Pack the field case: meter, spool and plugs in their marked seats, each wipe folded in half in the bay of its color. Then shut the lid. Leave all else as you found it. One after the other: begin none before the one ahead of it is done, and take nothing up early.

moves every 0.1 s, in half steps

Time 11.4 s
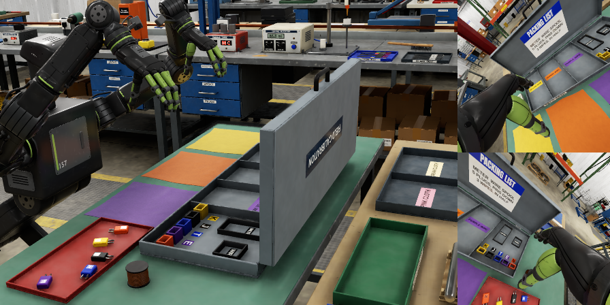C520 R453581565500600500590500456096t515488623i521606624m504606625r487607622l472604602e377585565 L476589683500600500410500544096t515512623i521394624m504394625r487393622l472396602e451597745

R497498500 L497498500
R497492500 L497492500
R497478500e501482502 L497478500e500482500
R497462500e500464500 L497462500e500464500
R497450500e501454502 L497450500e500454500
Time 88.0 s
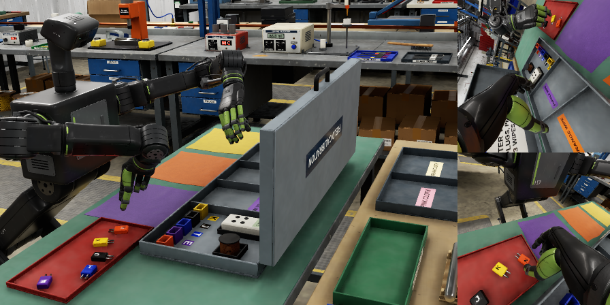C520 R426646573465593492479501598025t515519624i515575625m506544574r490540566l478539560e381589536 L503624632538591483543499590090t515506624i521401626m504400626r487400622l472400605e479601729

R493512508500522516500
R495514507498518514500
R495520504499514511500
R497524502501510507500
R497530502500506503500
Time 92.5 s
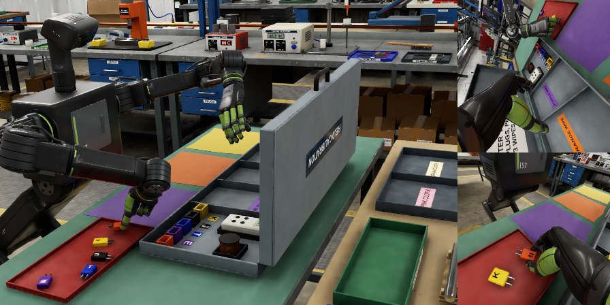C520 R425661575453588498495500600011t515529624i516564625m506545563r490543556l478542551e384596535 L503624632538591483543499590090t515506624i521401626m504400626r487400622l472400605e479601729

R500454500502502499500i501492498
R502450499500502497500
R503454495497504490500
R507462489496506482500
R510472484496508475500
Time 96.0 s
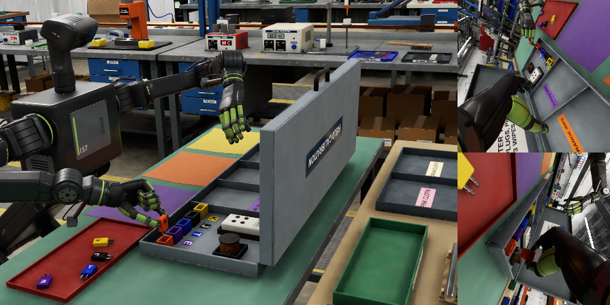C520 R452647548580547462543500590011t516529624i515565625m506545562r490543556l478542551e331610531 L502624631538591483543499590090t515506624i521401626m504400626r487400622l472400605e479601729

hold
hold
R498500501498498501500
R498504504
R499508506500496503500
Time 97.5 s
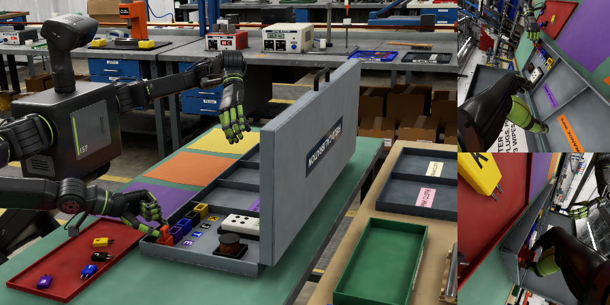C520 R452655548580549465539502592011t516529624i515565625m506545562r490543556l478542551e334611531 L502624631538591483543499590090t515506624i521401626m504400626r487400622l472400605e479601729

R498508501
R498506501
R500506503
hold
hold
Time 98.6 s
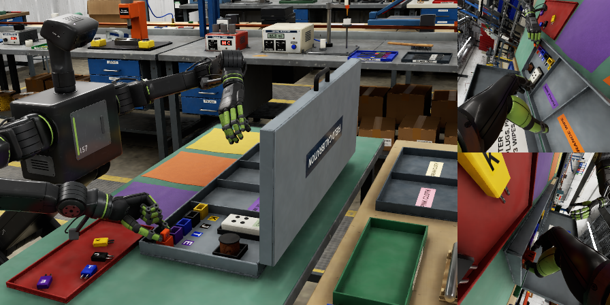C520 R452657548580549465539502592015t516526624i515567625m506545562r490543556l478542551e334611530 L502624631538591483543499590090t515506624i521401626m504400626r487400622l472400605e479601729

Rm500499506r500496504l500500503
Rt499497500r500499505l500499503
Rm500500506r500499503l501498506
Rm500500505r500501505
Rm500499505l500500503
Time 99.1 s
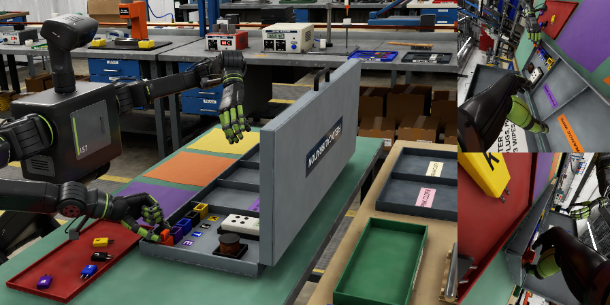C520 R452657548580549465539502592022t515522625i515572625m506545570r490541561l479539557e334611530 L502624631538591483543499590090t515506624i521401626m504400626r487400622l472400605e479601729

Rm500499504l500500502
Rm500500502r500500502
Rm500500501
R498494501r500499501l501500501
R498488501r500499501
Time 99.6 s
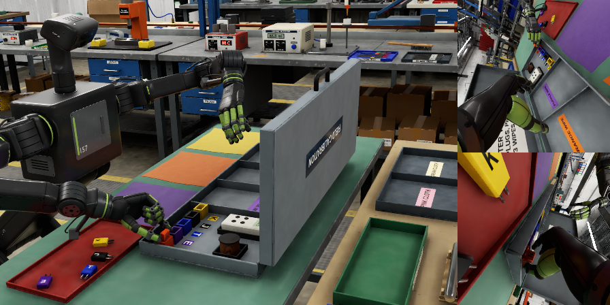C520 R452657548580549465539502592022t515521625i515572625m507544574r490541565l479539559e334611530 L502624631538591483543499590090t515506624i521401626m504400626r487400622l472400605e479601729

R497480502
R497474502
R497466502
R495456504
R490456500502502503500
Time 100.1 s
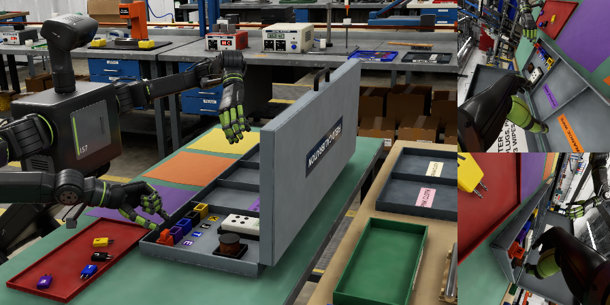C520 R452649549580549465539502592021t515521625i515572625m507544574r490540566l479539560e332610531 L502624631538591483543499590090t515506624i521401626m504400626r487400622l472400605e479601729

R481462495506506508500
R473474491513512513500
R466484486519516518500
R462490481522518521500
R463492479523520520500
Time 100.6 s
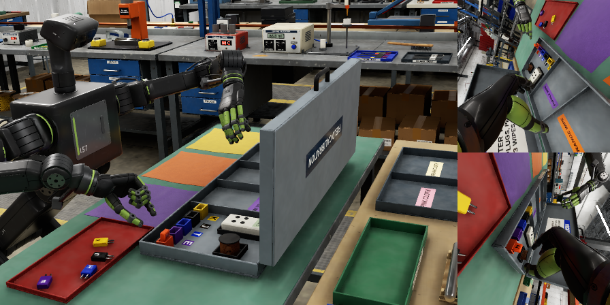C520 R443644545567565464551495586021t515521625i515572625m507544574r490540566l479539560e326612533 L502624631538591483543499590090t515506624i521401626m504400626r487400622l472400605e479601729

R463492479522520518500
R461494477522520521500
R463494479523520520500
R463494479523520520500
R464496477522520518500
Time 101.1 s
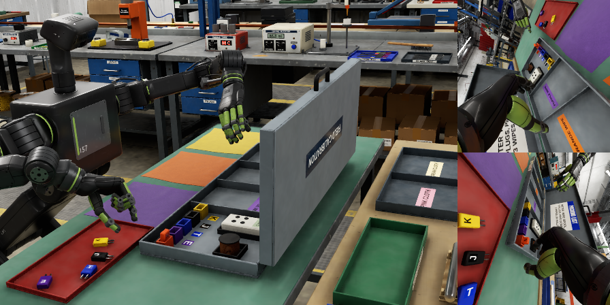C520 R432643539547583470567489573021t515521625i515572625m507544574r490540566l479539560e321614535 L502624631538591483543499590090t515506624i521401626m504400626r487400622l472400605e479601729

R463496476524520517500
R463498476524520517500
R463498479525520519500
R463498479525520519500
R463500479524520517500
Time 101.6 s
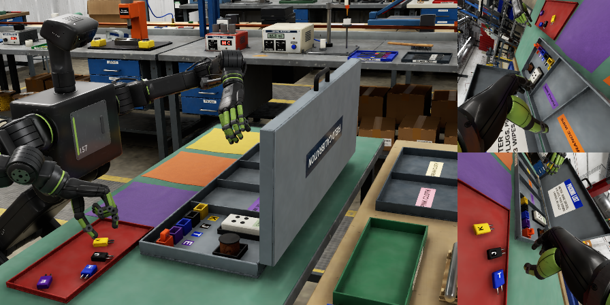C520 R422644533530593481580486558021t515521625i515572625m507544574r490540566l479539560e318615537 L502624631538591483543499590090t515506624i521401626m504400626r487400622l472400605e479601729

R463500476525520516500
R462500474525520516500
R463500476525518516500
R463502476524518514500
R463502476526520513500
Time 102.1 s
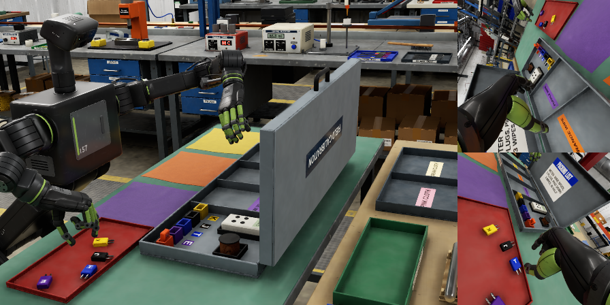C520 R411645526514599502592486537021t515521625i515572625m507544574r490540566l479539560e315616538 L502624631538591483543499590090t515506624i521401626m504400626r487400622l472400605e479601729

R460502475527520514500e492512506
R459504477527518514500
R460504475527518514500
R459506474527520514500
R459506474527518514500
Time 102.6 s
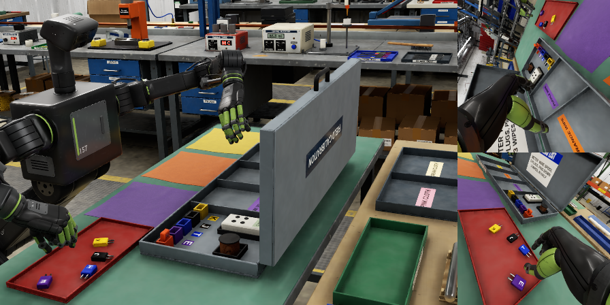C520 R399647520504596526598492517021t515521625i515572625m507544574r490540566l479539560e313618540 L502624631538591483543499590090t515506624i521401626m504400626r487400622l472400605e479601729

R459506474527518512500
R460508475527518512500
R465514479522516511500
R473520486517510509500
R483528491512506506500
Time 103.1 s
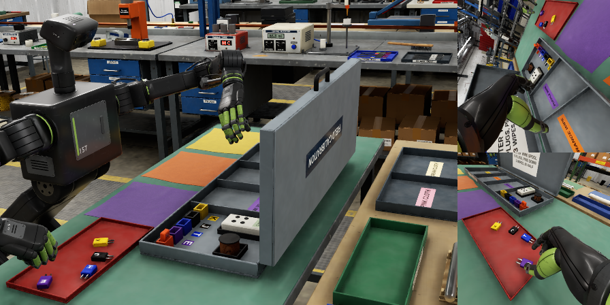C520 R391650515500589545600498503021t515521625i515572625m507544574r490540566l479539560e313618540 L502624631538591483543499590090t515506624i521401626m504400626r487400622l472400605e479601729

R491536495505504503500
R496536498
R498530501
R501518502
R500506503500500500500
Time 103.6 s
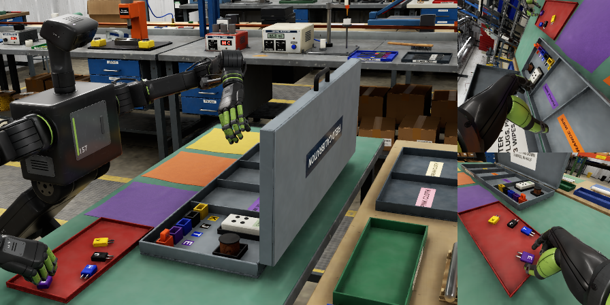C520 R389659514499588547600500501021t515521625i515572625m507544574r490540566l479539560e312618540 L502624631538591483543499590090t515506624i521401626m504400626r487400622l472400605e479601729

hold
hold
R501500502
R500506503
R500512503e500508503
R499516506
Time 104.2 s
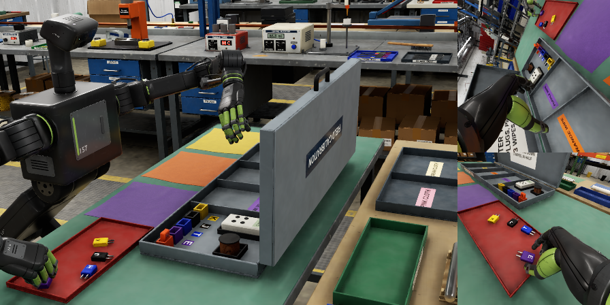C520 R389660514499588547600500501021t515521625i515572625m507544574r490540566l479539560e312619540 L502624631538591483543499590090t515506624i521401626m504400626r487400622l472400605e479601729

R501514504
R498516504
R500510503
R500508503
R500506503
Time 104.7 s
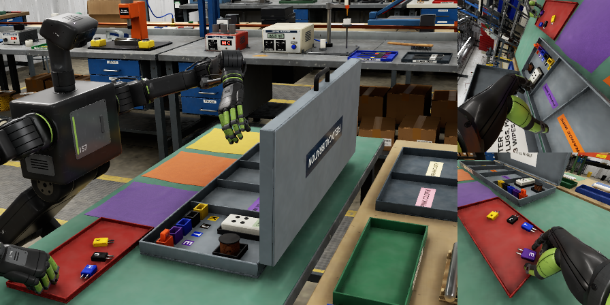C520 R389664515500588547600500501021t515521625i515572625m507544574r490540566l479539560e312619540 L502624631538591483543499590090t515506624i521401626m504400626r487400622l472400605e479601729

R501504502
hold
hold
Rt500506500i500495500
hold
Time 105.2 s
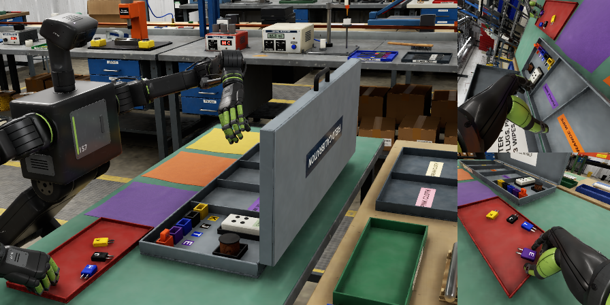C520 R389665514499588547600500501020t516521625i515570625m507544574r490540566l479539560e313619540 L502624631538591483543499590090t515506624i521401626m504400626r487400622l472400605e479601729

Rt500503500i500499500
Rt500509498i501494498m500500499r500500499l500500499
Rt500515497i501489497m500500497r500500497l500500497
Rt501520495i502483496
Rm500500497r500500497
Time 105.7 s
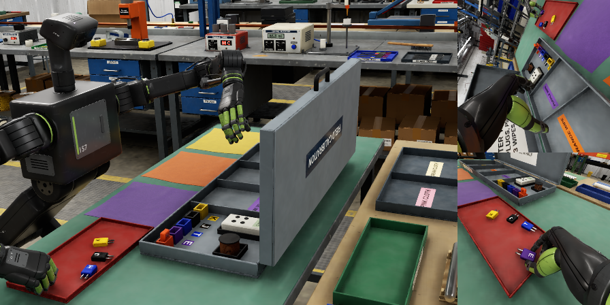C520 R389665514499588547600500501011t516528624i516564624m507544571r490540563l479539557e313619540 L502624631538591483543499590090t515506624i521401626m504400626r487400622l472400605e479601729

Rt500517495i502486496m500500497r500500497l501500498
Rt500518495i502485495m500500497l501501498
R500500503t500519494i502483494m500500497r500500497l501501498
Rm500500497r500500497l500500498
hold
Rt501519494m500500497r500501497l500500498
hold
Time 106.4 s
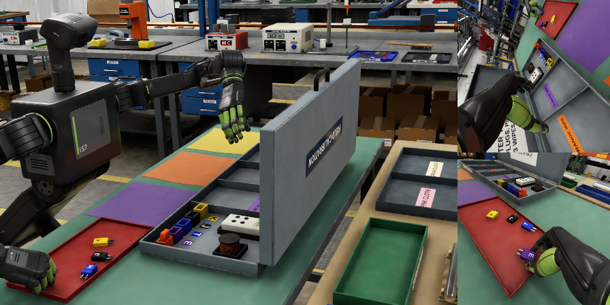C520 R389665515500588547600500501010t516529624i515563625m507544565r490541558l479540553e312619540 L502624631538591483543499590090t515506624i521401626m504400626r487400622l472400605e479601729

hold
R500496503m500501498r499501499l500501499
R500492503
R500484503t501516496i503486496r499501499l500501499
R500476503t500510498i501491498r500501499l500501499
